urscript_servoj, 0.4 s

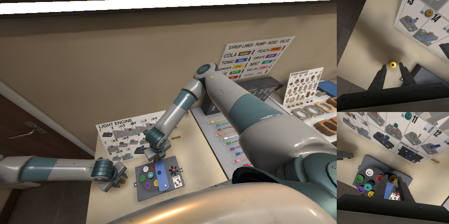R joints 83 13 -124 128 -119 68 -76, 353 -33 132, 0 1 -100, 32 -95 -1, 35. L joints 64 43 -122 129 -140 69 -39, 319 209 38, 0 0 -100, 63 -78 -1, 46. Torso joints 940. Base. Camera 130 -21 811, 62 -18 -76, -28 -96 0
servoj([1.4468, 0.2259, -2.1573, 2.2285, -2.0849, 1.1797, -1.3261]) # right
rq_move(185) # right
servoj([1.1092, 0.7492, -2.1250, 2.2582, -2.4397, 1.2094, -0.6759]) # left
rq_move(164) # left
set_torso([0.940])
set_base([0.000, 0.000, 0.0000])

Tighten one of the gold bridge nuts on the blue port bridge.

servoj([1.6078, 0.1005, -2.3390, 2.2213, -2.0692, 0.9578, -2.2579]) # right
set_base([0.000, 0.000, 0.0003])
